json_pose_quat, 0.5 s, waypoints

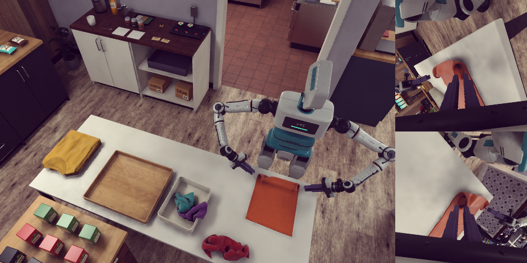R 347 -202 71, -3 79 -62, -44 55 71, 12. L 332 171 55, 3 -81 -59, 29 57 -77, 12. Base. Camera 1414 -186 1721, -59 -23 -77, -36 93 -1
{"right": {"position": [0.347, -0.202, 0.071], "rotation": [0.087, -0.209, 0.875, 0.428], "gripper": 0.012}, "left": {"position": [0.332, 0.171, 0.055], "rotation": [0.081, 0.126, 0.883, -0.446], "gripper": 0.012}, "base": [0.000, 0.000, 0.000]}

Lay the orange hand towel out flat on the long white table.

{"left": {"position": [0.336, 0.182, 0.072], "rotation": [0.102, 0.175, 0.881, -0.428]}}
